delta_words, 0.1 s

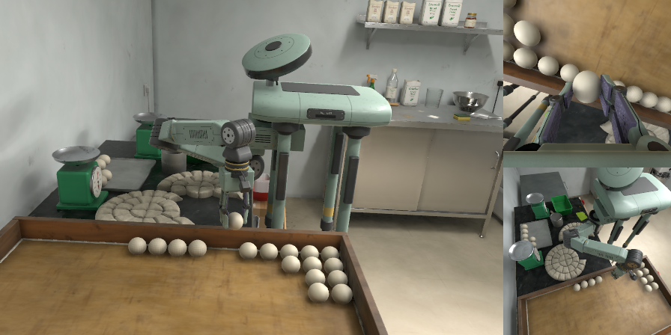R -16 569 1065, 0 100 -1, -94 0 -33, 44. Base. Camera 717, 2 36 93, 100 -6 0

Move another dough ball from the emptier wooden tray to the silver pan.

R left 55 down 2 away 37 cw 15 close 1
